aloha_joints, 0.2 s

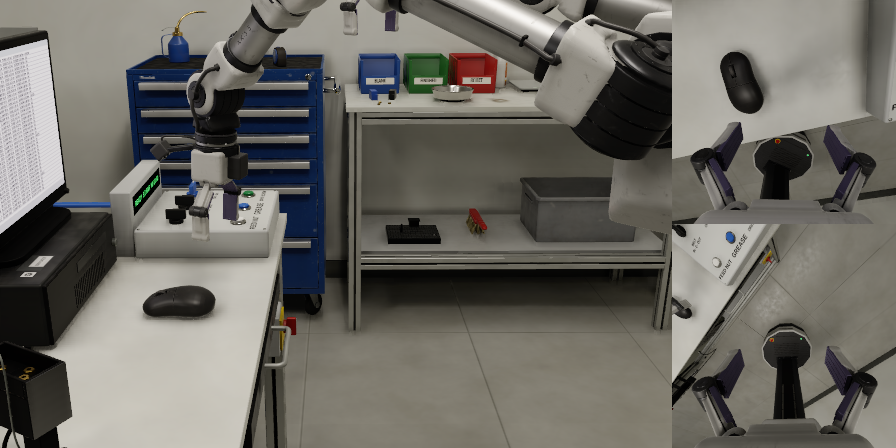R joints 114 -22 3 9 -109 23, 668 8 509, 0 0 -100, 0 -100 0, 96. L joints 120 14 73 -12 -44 24, 662 374 229, 4 3 -100, 47 -88 -1, 96. Torso joints 661. Camera -284 1047 625, 67 -67 -32, -71 -71 0
[2.093, 0.239, 1.278, -0.203, -0.760, 0.421, 1.00, 1.984, -0.379, 0.050, 0.157, -1.902, 0.401, 1.00, 0.661]

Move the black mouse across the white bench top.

[2.088, 0.308, 1.286, -0.266, -0.730, 0.564, 1.00, 1.984, -0.379, 0.050, 0.156, -1.903, 0.401, 1.00, 0.661]
